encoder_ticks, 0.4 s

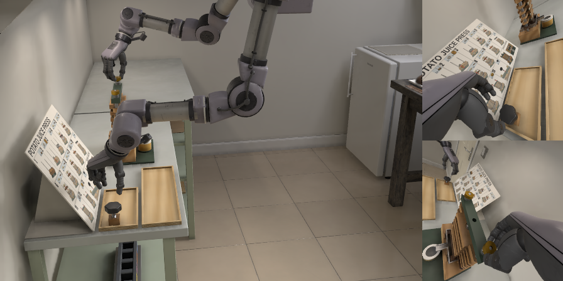R joints 23 29 79 57 -81 -52, 550 -402 290, -1 0 -100, 67 75 -1, 21, tips 15 27 124, 22 63 125, 5 61 125, -12 41 58, -27 39 53. L joints 5 1 82 27 -59 -45, 482 211 127, 0 0 -100, -79 61 0, 54, tips 15 -12 124, 24 -81 125, 5 -81 125, -11 -40 66, -27 -38 59. Torso joints 710. Base. Camera 205 1438 757, -1 -93 -37, -100 2 -2
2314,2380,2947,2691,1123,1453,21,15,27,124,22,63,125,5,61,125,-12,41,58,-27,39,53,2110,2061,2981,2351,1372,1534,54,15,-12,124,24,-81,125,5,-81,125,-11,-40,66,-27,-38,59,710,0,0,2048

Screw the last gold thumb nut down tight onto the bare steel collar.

2196,2289,3109,2275,1259,2074,6,18,45,119,21,56,123,5,53,121,-12,43,56,-28,40,51,2111,2062,2981,2351,1373,1533,54,15,-12,124,24,-81,125,5,-80,125,-12,-41,65,-27,-38,59,710,0,0,2048
